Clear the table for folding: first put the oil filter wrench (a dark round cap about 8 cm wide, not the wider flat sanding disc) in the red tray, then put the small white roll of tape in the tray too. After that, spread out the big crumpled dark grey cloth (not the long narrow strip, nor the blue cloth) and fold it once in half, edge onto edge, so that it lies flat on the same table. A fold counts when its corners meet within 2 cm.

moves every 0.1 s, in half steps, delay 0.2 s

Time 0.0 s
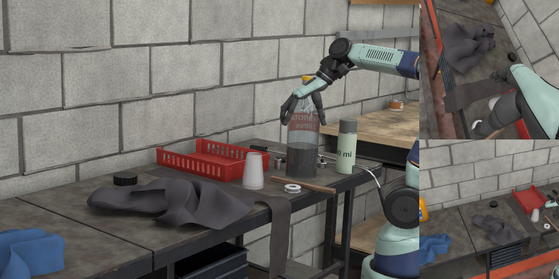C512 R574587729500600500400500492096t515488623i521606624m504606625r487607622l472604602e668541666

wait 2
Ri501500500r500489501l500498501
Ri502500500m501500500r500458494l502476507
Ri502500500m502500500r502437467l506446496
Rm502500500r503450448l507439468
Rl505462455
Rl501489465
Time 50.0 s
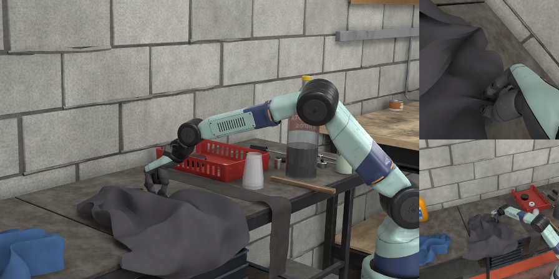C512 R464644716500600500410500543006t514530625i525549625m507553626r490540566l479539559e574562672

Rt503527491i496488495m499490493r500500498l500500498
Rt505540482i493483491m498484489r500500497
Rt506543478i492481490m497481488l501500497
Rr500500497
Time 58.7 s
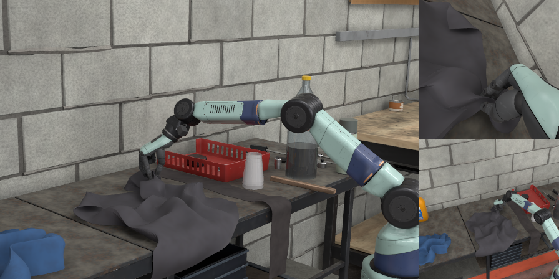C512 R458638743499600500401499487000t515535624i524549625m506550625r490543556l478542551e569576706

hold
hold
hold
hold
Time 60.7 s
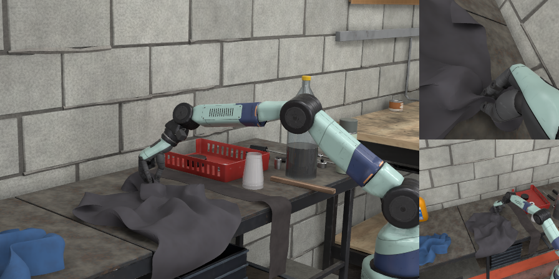C512 R458640742500600500401500487000t515535624i524549625m506550625r490543556l478542551e568576705

hold
Rt505539480i493481490m498483489
Rt503523490i498497498m500496495r500499502l500499501
Rt500498498i501516501m500514499r500498506l501498505
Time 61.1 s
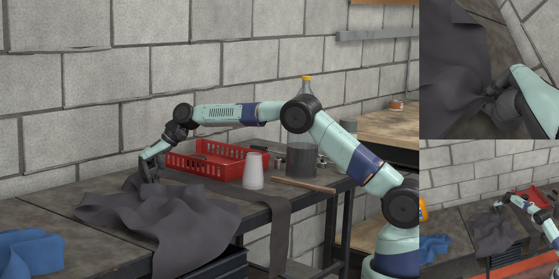C512 R458640742500600500401500487000t515535624i524549625m506551625r490543556l478542551e568576705

Rt500485500i500522500m499518500r500498509l501498507
Rt499479501i499520500m499522501r500498507l501499506
Rt500484501i499515499m500514501r500499505l500499504
Rt500495500i499506499m500506500r500500502l500500502
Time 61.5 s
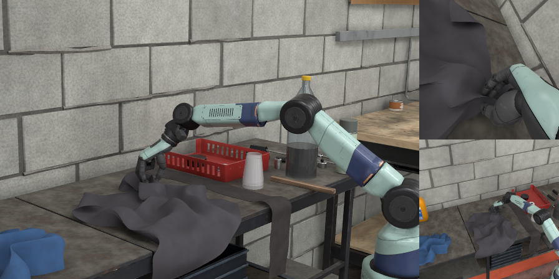C512 R458641742500600500401500487030t515524624i524569626m506569625r490541564l479539558e568576705

Ri500502500
Rm500499500
hold
hold
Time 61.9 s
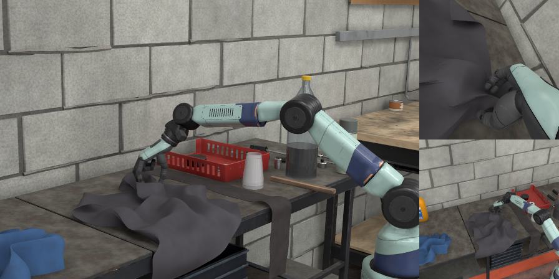C512 R458641742500600500401500487040t515519624i524574625m506575625r490540566l478539560e568576705

hold
R501474503t500490500i500510500m500510500
R502450507500502500500
R505432515499508502500
R507432522501516504500
R510442527500526506500
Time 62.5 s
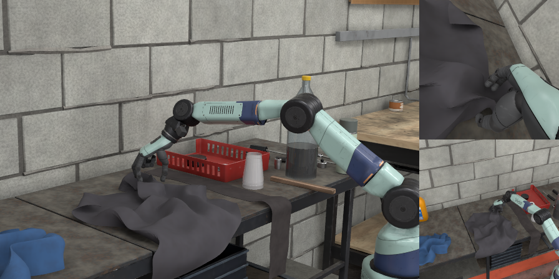C512 R458635743500600500401500488058t515510624i524583625m506584625r490540566l478539560e569575705

R511450529501536509500
R515458531501542509500
R515460531501544509500
R515466531501540509500
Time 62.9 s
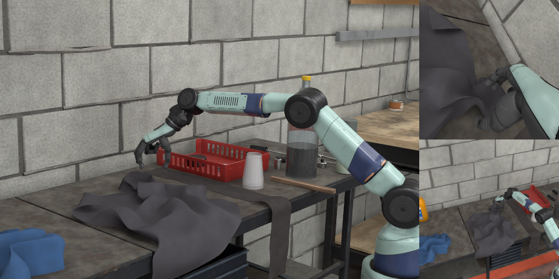C512 R459627747497600500400497502060t515509624i524584625m506584625r490540566l478539560e571572703

R510470525502534507500
R507480515501522504500
hold
hold
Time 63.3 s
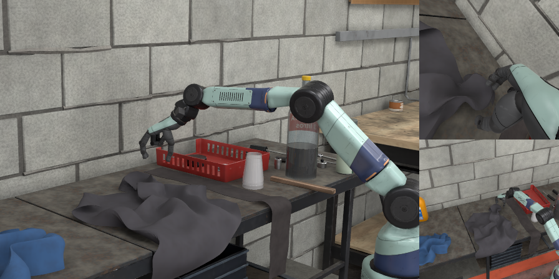C512 R461622751492600502403492523060t515509624i524584625m506584625r490540566l478539560e574566698

hold
hold
R499508508501492509500t500499500i500501500m500501500
R499514515500482517500
R500522523500474525500
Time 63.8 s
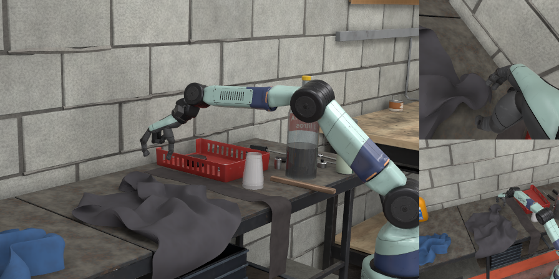C512 R462621752492600502404491526060t515509624i524584625m506584625r490540566l478539560e575566697

R500522525501470528500
R501524528502470530500
R501522528501468532500
R501524528501468532500
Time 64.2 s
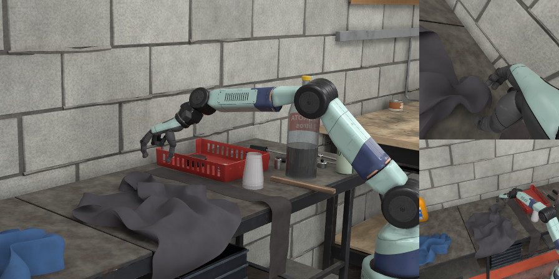C512 R461624755479598501403479513062t515508624i524585625m506585625r490540566l478539560e580564707

R501524528499468532500
R499526527499468532500e526540588
R499526527500470530500
R494528523501476526500
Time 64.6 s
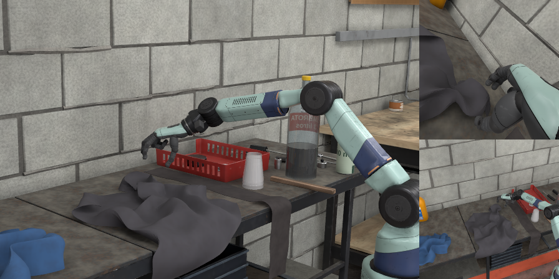C512 R460627759465594497406465498062t515508624i524585625m506585625r490540566l478539560e585567718

R490530516500484517500
R483534507500490511500
R478538501
R476544496499498502500
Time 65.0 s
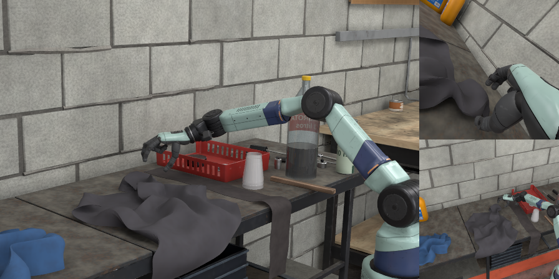C512 R459632762452587491414451484062t515508624i524585625m506585625r490540566l478539560e586575730

R475546493
R475544493
R476542496
R484530498
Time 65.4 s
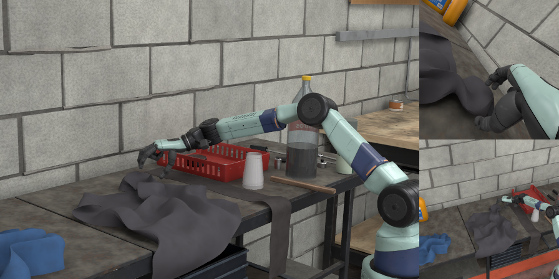C512 R456638762451587490415450483062t515508624i524585625m506585625r490540566l478539560e584579732

hold
hold
R499502497
hold
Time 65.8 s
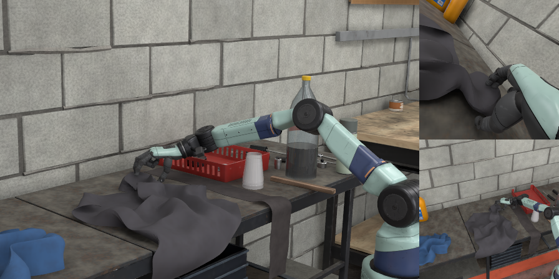C512 R453643762451587490415450483061t515508624i524585625m506585625r490540566l478539560e581584733

Rt500500501
Rt500506500i500495500m500495500
hold
Ri500495500m500495500
Rt500504500i500495500m500495500
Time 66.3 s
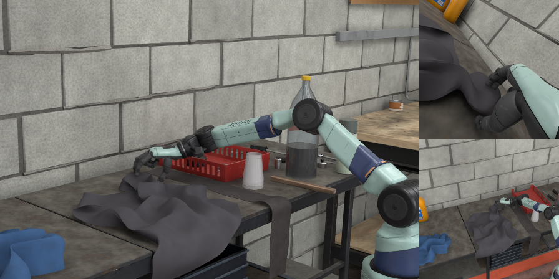C512 R453643761451587490415450483059t515510624i524584625m506584625r490540566l478539560e581583733

Rt500504500i500495500m500495500
Rt500504500i500495500m500495500
Rt500504500i500495500m500495500
Rt500504500i500495500m500495500
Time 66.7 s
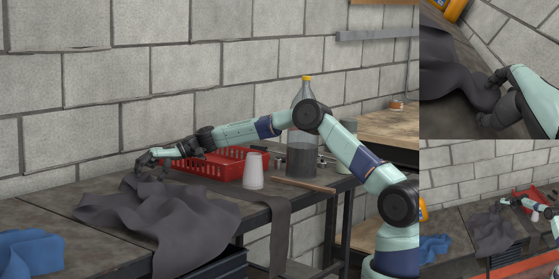C512 R453643761451587490415450483047t515515624i524577625m506577625r490540566l478539560e581584733

Rt500504500i500495500m500495500
Rt500504500i500495500m500495500
Rt500504500i500495500m500495500
Rt501504500i500495500m500495500
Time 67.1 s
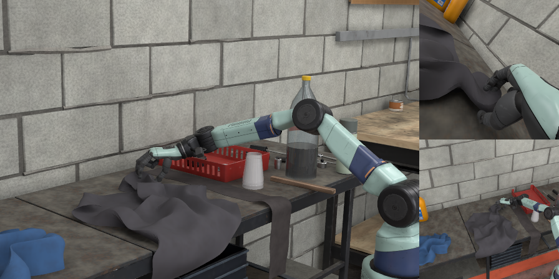C512 R453643761451587490415450483036t514520624i524570626m506571625r490540566l478539560e581584733

Rt501504500i500495500m500495500
Rt500505500i500494500m500494500
Ri500494500m500494500
Rt500505500i500494500m500494500
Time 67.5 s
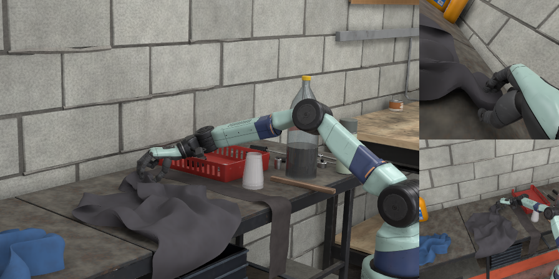C512 R453643761451587490415450483026t515524624i524564626m506566626r490540566l478539560e581584733

Rt500505500i500494500m500494500
Rt500505500i500493500m500494500
Rt500506500i500493500m500494500
Rt500507500i500492499m500494500
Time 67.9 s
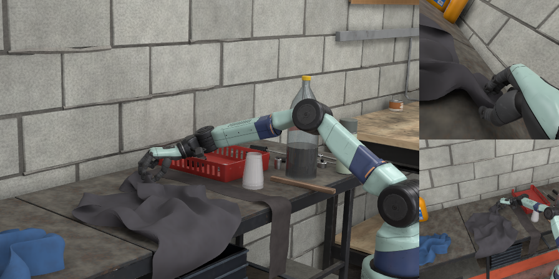C512 R453643761451587490415450483016t515527625i524558626m506559626r490540566l478539560e581584733

Rt500507499i499491497m500494499
Rt500504499i499494498m500493499
Rt501510498i498493498m500496498
Rt503525492i496488495m499490494r500500498l501500498
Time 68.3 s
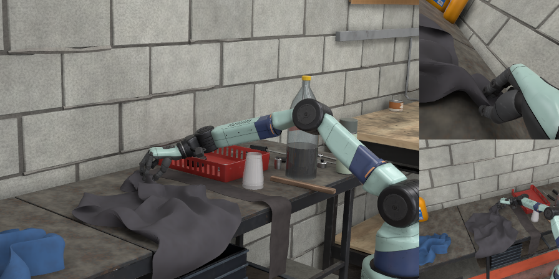C512 R453643761451587490415450483008t514530625i525552626m506552626r490540566l478539560e581584733

Rt506538483i494481491m498484489r500500497
Rt506541478i493480489m498480487l501500497
Ri493480490r500500497
Rm498481488r500500497l501500498
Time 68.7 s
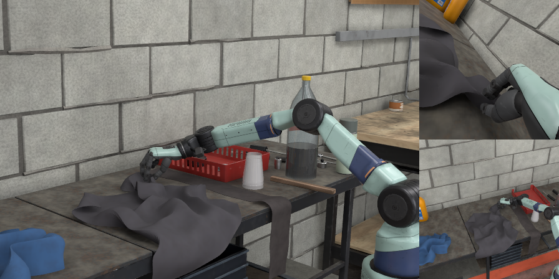C512 R452643761451586490415450483001t514534624i524549625m507552626r490540564l479539558e581583733

Rm498480488l500500498
Rt506540479r500500497l500500498
Rt506541478i492479489l500500498
Rm497479487r500501497l500501498
R499502502r500501497l500501498
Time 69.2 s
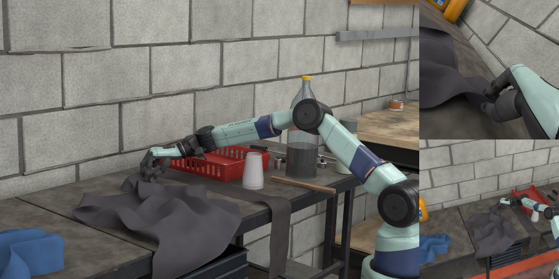C512 R453643761451586490415450483000t514535624i524549625m507551626r490540560l479540554e581583733

R504494512501502498500l500501498
R509484529501506496500r500501498
R513472543501508496500l500501499
R514466550501510496500r500501499
R514472550499510496500r500502499
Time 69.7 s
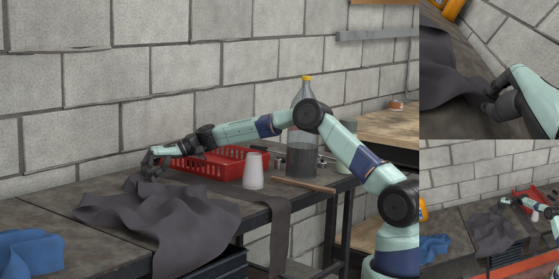C512 R453642764452587491414451484000t514535624i524549625m507551626r490541557l478541552e581583732

R514482550500510494500
R512498549500510494500
R512512544502508494500
R511522542502508494500
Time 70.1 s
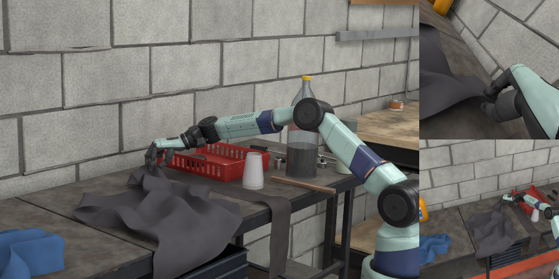C512 R456638772453588494412453489000t514535624i524549625m507551626r490543556l478542551e582582732

R509526539501508496500
R506522530
R504514518501504498500
hold
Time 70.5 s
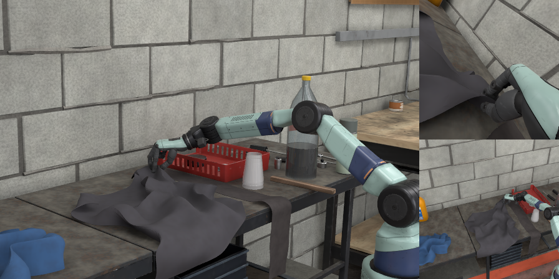C512 R457641778456590496411456492000t514535624i524549625m507551626r490543556l478542551e581584733

hold
hold
hold
hold
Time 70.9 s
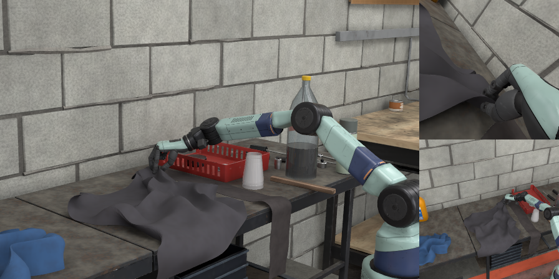C512 R458642780456590497410456493000t514535624i524549625m507551626r490543556l478542551e581585734

hold
hold
hold
hold
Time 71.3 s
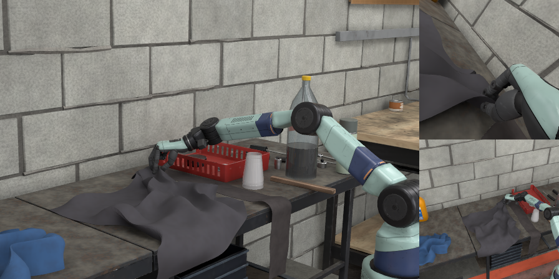C512 R458642780456590497410456493000t514535624i524549625m507551626r490543556l478542551e581585734

Rt506541479
Rt505536483i494484492m498484490r500499501l500500501
Rt503516494i499502500m499499496l500500503
Rt501493500i501517501m500516500r500496506l501498506
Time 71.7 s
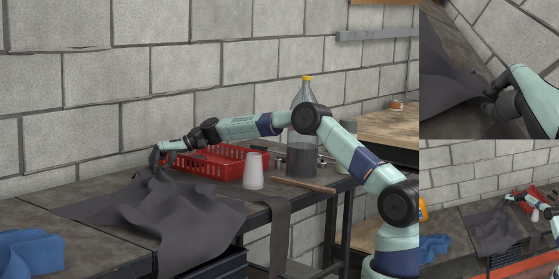C512 R458642780456590497410456493001t514535624i524549625m507552626r490543556l478542551e581585734

Rt501486501i500521501m500519500r500498506l501498507
Rt501481501i500520499m500519500
Rt500490500i499511499m500509500r500500502l500499503
Ri499504499m500502500r500500502
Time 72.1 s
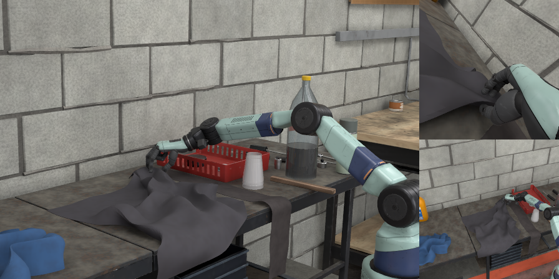C512 R458642780456590497410456493025t515527625i525566626m506568625r490540562l479540558e581585734

Rr500500502
Ri500499500r500500502
Rr500500502
hold
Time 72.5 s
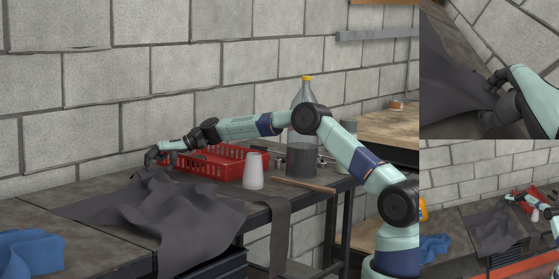C512 R458642780456590497410456493037t515521624i524573625m506572625r490540564l478539560e581585734

hold
R512476502
R523454502
R534434499
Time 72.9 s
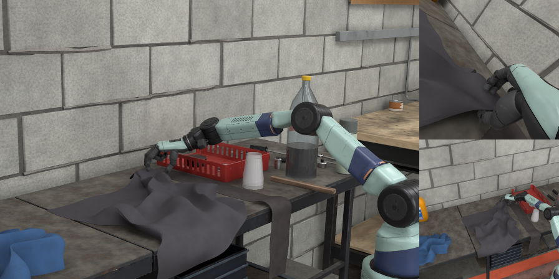C512 R458642780456590497410456493036t515521624i524572625m506572625r490540566l478539560e581585734

R538430490499504496500
R543430469498512487500
R547430446499520478500
R553432428499528472500
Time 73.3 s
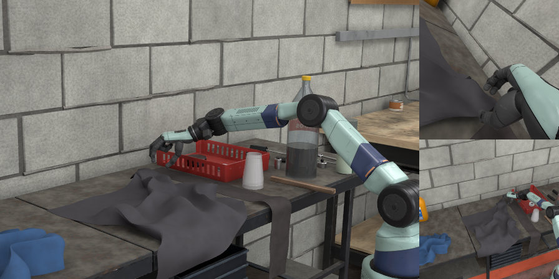C512 R464631779458591498409458495036t515521624i524572625m506572625r490540566l478539560e586576730

R560434419498532470500
R569442412498534470500
R577454408497534471500
R588474402496532475500
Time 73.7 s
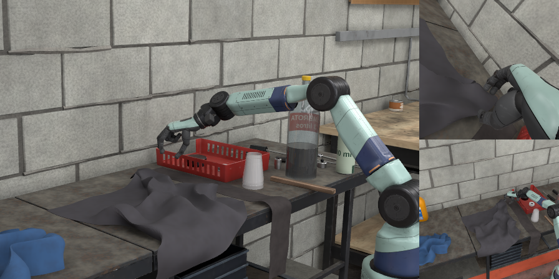C512 R472622768470595502405470508036t515521624i524572625m506572625r490540566l478539560e589563717

R597492399497530480500
R606506393496528482500
R611514391495526483500
R611518389493526483500
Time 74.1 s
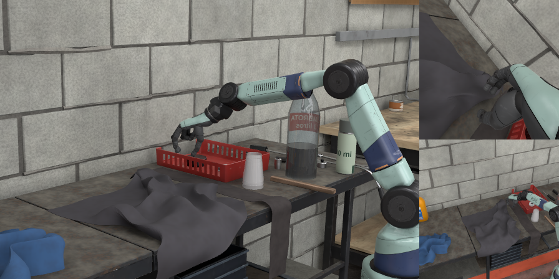C512 R486618753483598504405483526036t515521624i524572625m506572625r490540566l478539560e597549697

R614520388493526483500
R612522387493526483500
R610524393495526483500
R590534413496520486500
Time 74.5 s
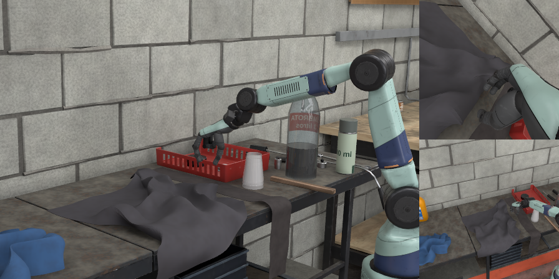C512 R507621733493600502409493542036t515521624i524572625m506572625r490540566l478539560e615540678

R565546436498514489500
R539560461498508493500
R521562478
R510548491
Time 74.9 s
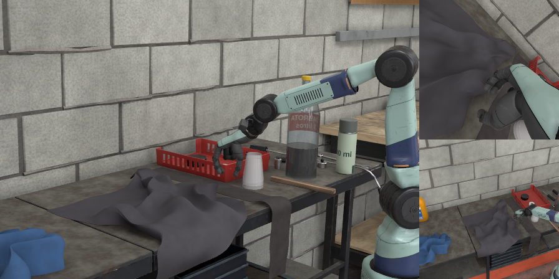C512 R519627721499600501414499550036t515521624i524572625m506572625r490540566l478539560e625537673

hold
hold
hold
hold
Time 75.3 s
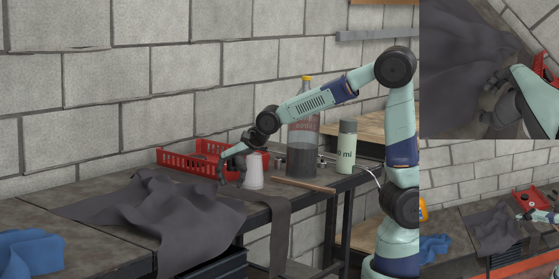C512 R521633719500600500414500551036t515521624i524572625m506572625r490540566l478539560e624538673

R501522498t500505500i500495500m500494500
R499542497t500503500i500499500m500499500
R499560496498500499500t501516497i499493499m500493498r500500498l501501498
R499564497t500503500i500495500m500495500r499500500l501500500
R499558497t500502501m500496501r500500501
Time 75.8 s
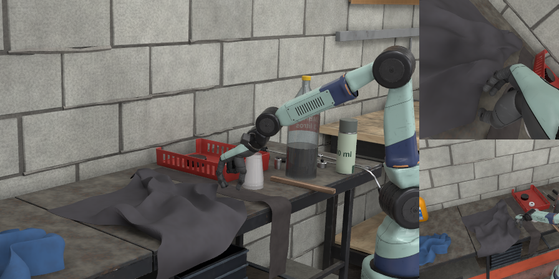C512 R521637719500600500414500551030t515524624i524569625m506569625r490540566l478539560e621538673

R501548496t499499502i500497501m500497501l500500501
R511536493500502500500t500502501i500497500m500497500
R526524488500504500500t501509498i499496499m500495498r500500499
R541512480500506500500t502523492i498488496m499488495r500500497l500500498
